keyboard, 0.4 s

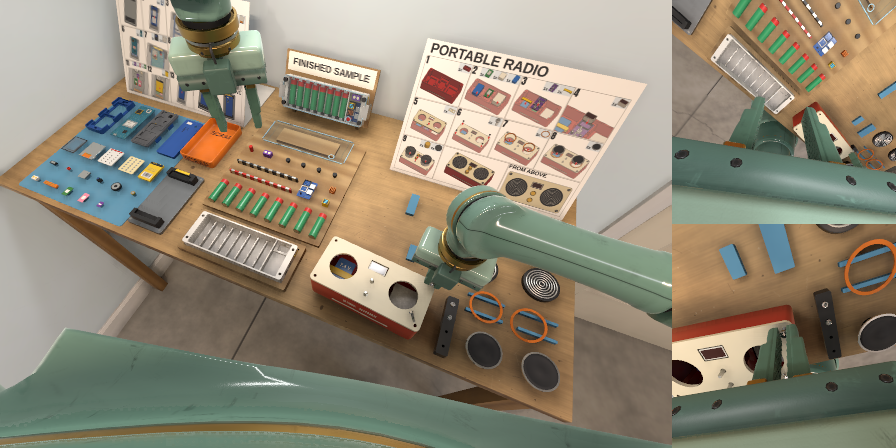R 179 547 220, -3 100 3, 88 4 -46, 8. L -150 338 399, 0 100 0, 99 0 17, 43. Base. Camera 638, 0 85 53, 100 0 0

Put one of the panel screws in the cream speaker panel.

R> r13 x8
